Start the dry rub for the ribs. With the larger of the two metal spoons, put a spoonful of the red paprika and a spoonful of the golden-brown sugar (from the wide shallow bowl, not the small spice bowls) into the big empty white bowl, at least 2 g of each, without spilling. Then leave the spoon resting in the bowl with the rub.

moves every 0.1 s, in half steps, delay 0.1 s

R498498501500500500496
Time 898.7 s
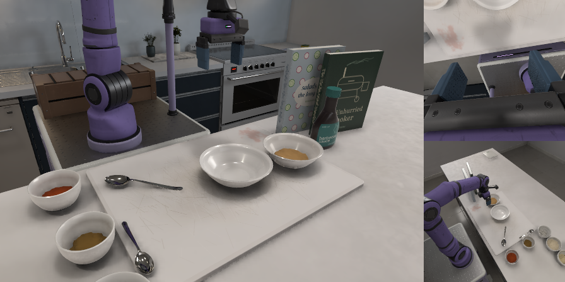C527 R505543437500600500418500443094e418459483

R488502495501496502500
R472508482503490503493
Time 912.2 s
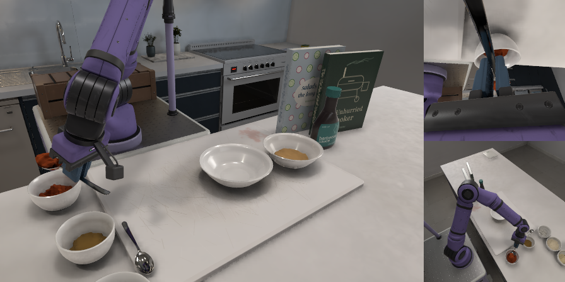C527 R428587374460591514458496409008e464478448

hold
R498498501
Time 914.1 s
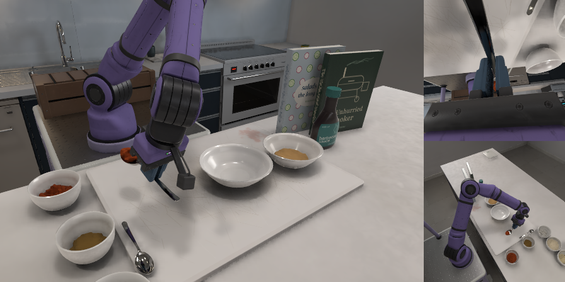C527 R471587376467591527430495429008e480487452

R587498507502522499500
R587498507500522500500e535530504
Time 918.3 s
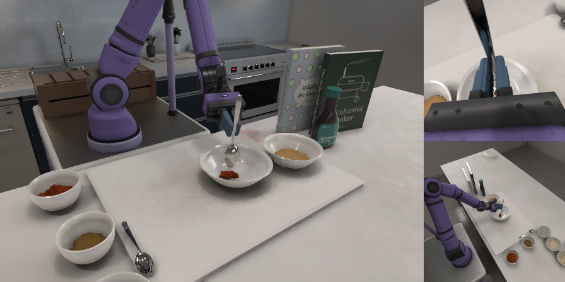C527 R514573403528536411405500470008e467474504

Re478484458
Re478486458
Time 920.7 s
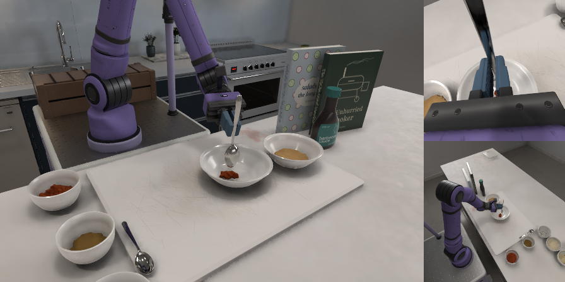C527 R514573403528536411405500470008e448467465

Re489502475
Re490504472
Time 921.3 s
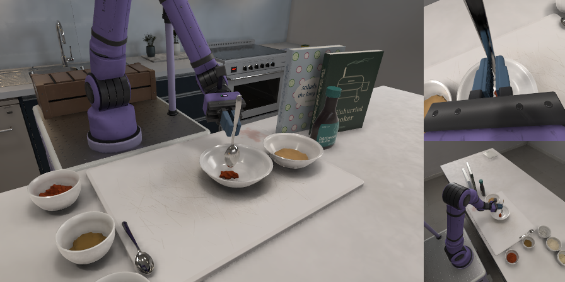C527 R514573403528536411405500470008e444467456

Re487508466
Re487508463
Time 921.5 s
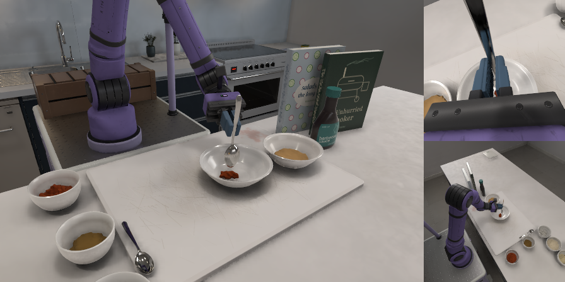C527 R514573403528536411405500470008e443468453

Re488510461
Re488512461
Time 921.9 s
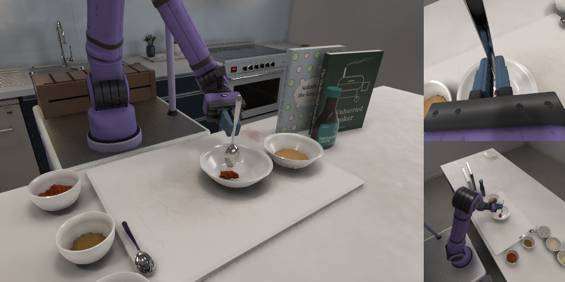C527 R514573403528536411405500470008e440470445

R500482494511500504500
R509470492522500508500
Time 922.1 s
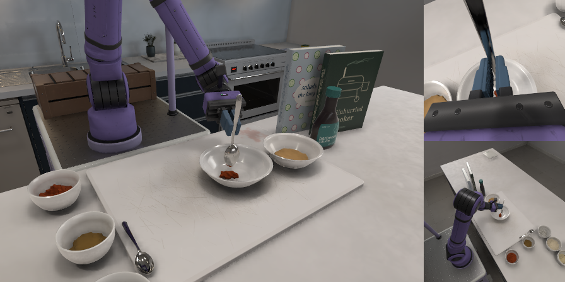C527 R514572402527540413405499470008e436469444

R519462492529500509500e462478542
R547466500529500509500
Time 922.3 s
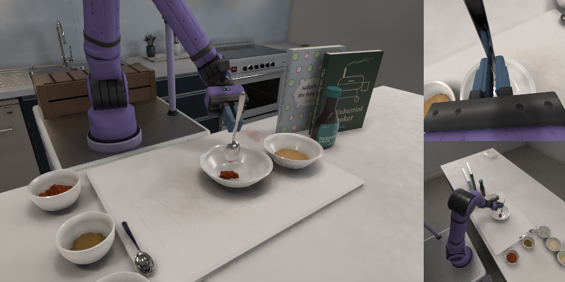C527 R516568401526550417405499470008e432467449

R575480508526500509500
R595494516523500509500
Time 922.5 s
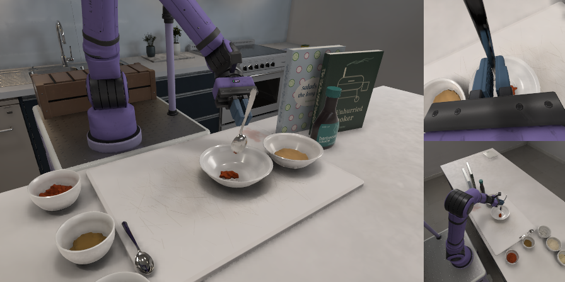C527 R521566401524557421405499470008e432467449

R606500520522498508500
R609504520521498506500e565548432
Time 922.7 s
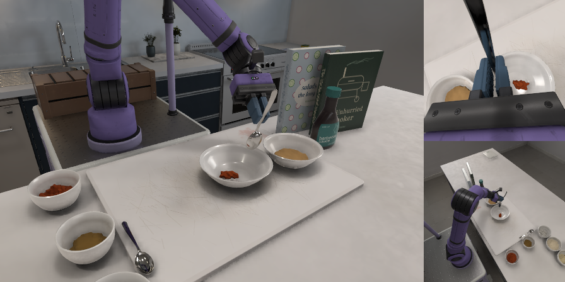C527 R532566403522565427405498470008e437469445

R607504522521500506500
R604504524521500506500
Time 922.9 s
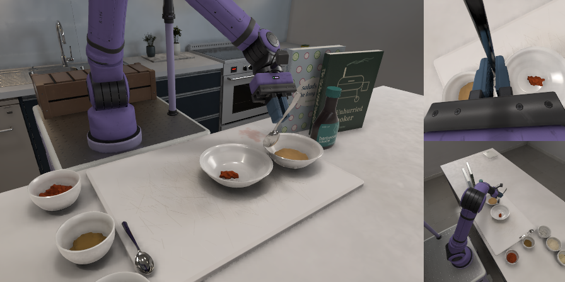C527 R547567406520572434405498470008e448477434

R599506527519500507500
R578520518518500506500
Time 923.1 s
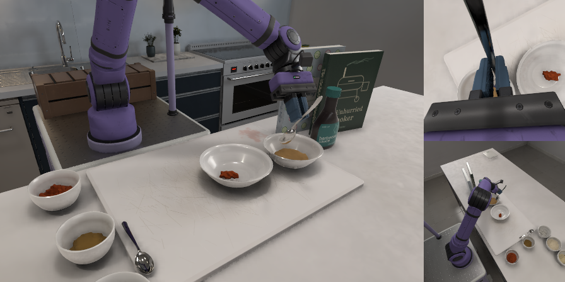C527 R555567408518576438405498469008e452480432

R553536507514500504500
R527548495510498502500
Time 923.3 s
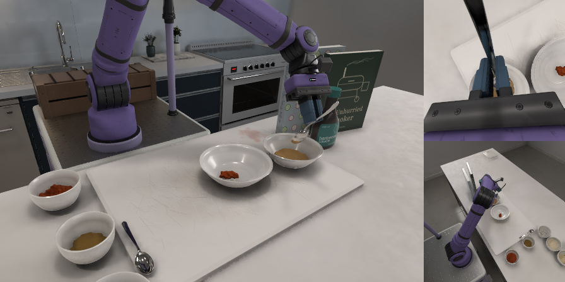C527 R563570409516581443405497470008e459486428

R512558492510498502500e524540464
R504562492513500502500
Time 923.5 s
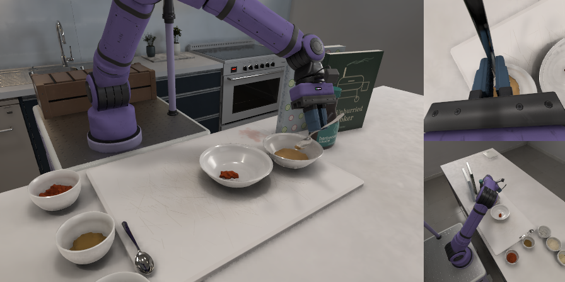C527 R566576409515583446405497469008e463490425

R499560493517500504500
R497552500523500509500
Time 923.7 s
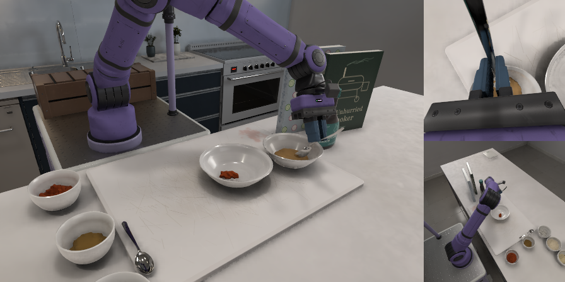C527 R566583408514586451405498469008e465495421

R495544507530500511500
R493536516530500511500
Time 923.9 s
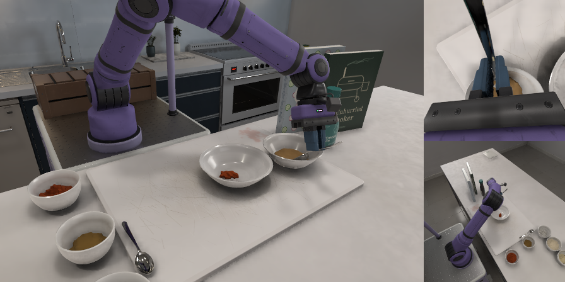C527 R566589408511591459405497468008e467499417

R489528527530500511500
R489518536526500509500
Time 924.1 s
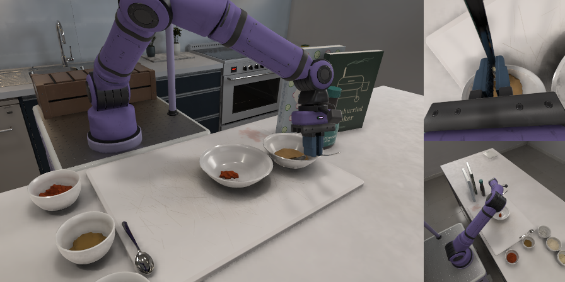C527 R565593410507595470405497468008e467503413

R485514539523500509500
R485508539525500508500
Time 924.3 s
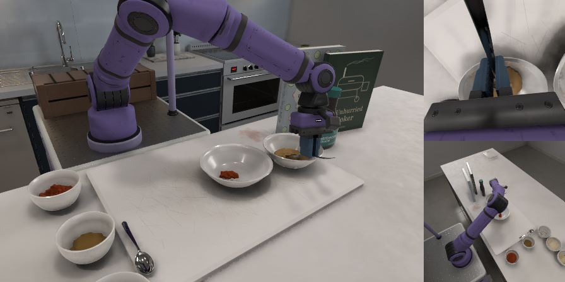C527 R564595415503598481405496468008e467507409

R486502533529500509500
R488494523533500511500
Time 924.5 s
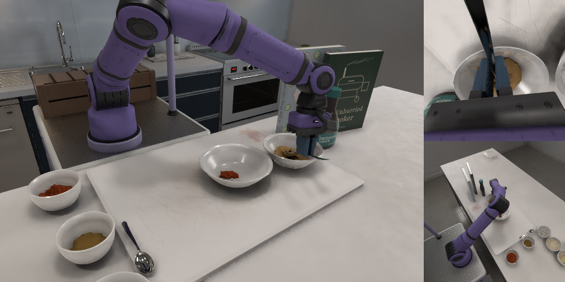C527 R563596417500599489405497467008e467508408

R493486516534500513500
R498480504534500513500
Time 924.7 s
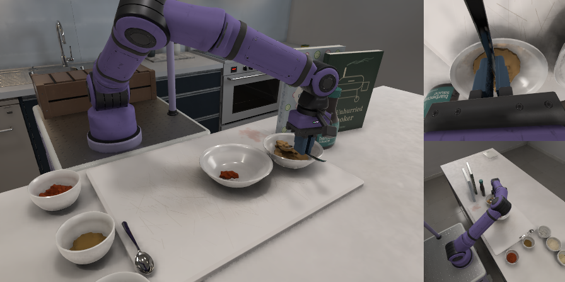C527 R562595420496600502406496467008e466511405

R503474495534500513500
R506472485536500511500
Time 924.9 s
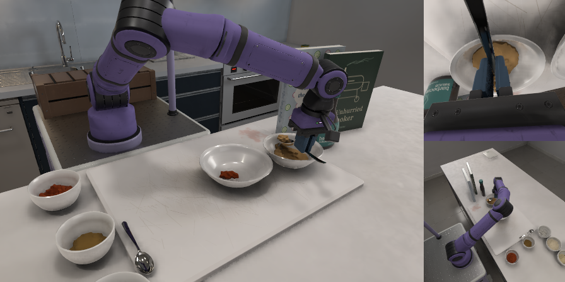C527 R562592419490598518406496466008e466518400

R506472476534500513500
R505476478526500509500
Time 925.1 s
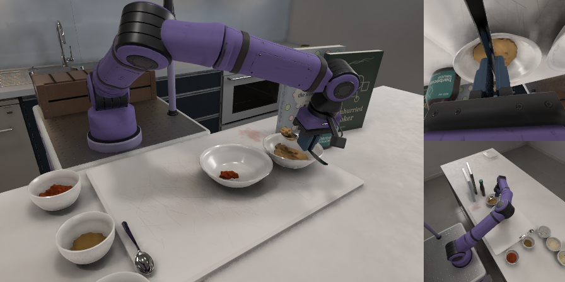C527 R563590417486595528406497466008e467521399

R506482485518500506500
R502488493508500504500
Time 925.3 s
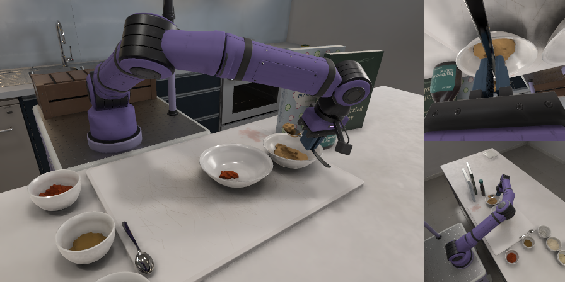C527 R563587415483592536406497465008e468525397

hold
R500498503500500500500
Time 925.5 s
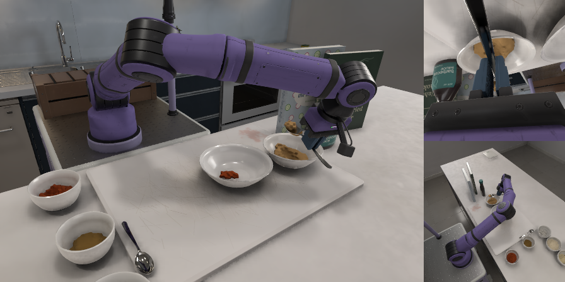C527 R564587414482591538406496465008e469527396

hold
hold
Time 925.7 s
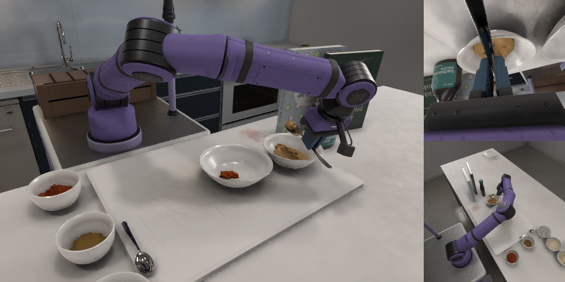C527 R564587414482591538406496465008e469527396

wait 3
R500496503
hold
hold
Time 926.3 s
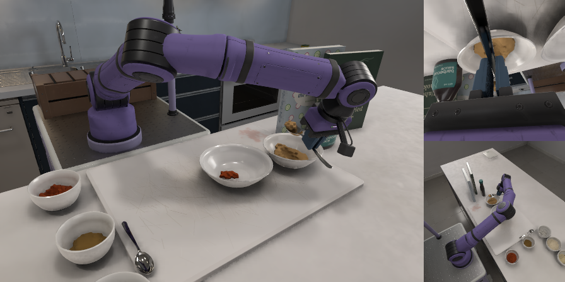C527 R564587415482591538406496465008e469527396

hold
R489498493
R477498483
